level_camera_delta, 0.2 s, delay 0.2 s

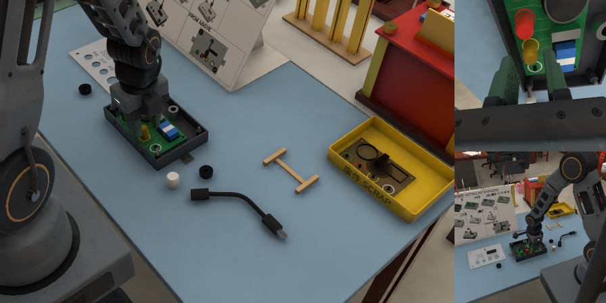R -134 726 707, 0 100 0, 75 0 66, 32. Base. Camera 787, 3 75 66, 100 -4 0

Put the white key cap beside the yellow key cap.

R539475435500500500506 B500500500
